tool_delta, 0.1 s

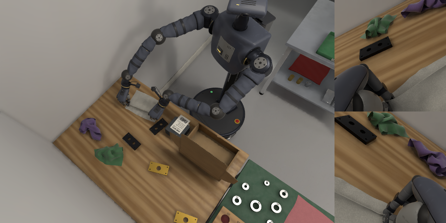R -338 1361 738, 12 99 -7, -57 1 -82, 0, tips 13 42 124, 17 51 126, 6 45 63, -10 43 56, -22 41 51. L -168 1360 645, -21 97 12, 62 4 78, 0, tips 5 -46 123, 18 -44 123, 6 -45 62, -10 -43 56, -22 -42 51. Base. Camera 1386, -4 89 44, 100 5 0

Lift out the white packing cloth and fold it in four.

R500501500500500500501t503515494i502484493m500500500r500500500l500500500 L499499501500500500501t511485496i502510496m500500500r500500500l501501500 B500500500
